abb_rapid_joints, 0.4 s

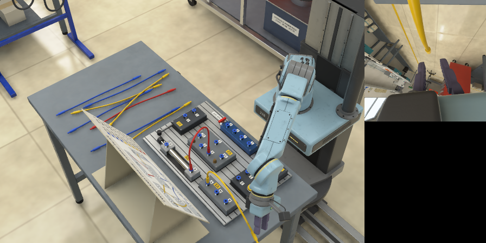R joints -39 48 -11 60 6 49 89, 670 427 167, 38 35 -85, -89 -10 -44, 28. Torso joints 455. Base. Camera 1201 881 1398, -37 -56 -74, -80 60 -5
MoveAbsJ [-39.0,47.9,-11.2,60.2,6.4,49.4,89.0], vmax, fine, tool0;
g_MoveTo 27.9;
Set_torso [455.3];
Set_base [0.0,0.0,0.0];

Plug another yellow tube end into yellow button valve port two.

MoveAbsJ [-38.1,49.3,-10.8,60.2,7.4,47.8,89.1], vmax, fine, tool0;
Set_base [0.0,-0.2,0.0];
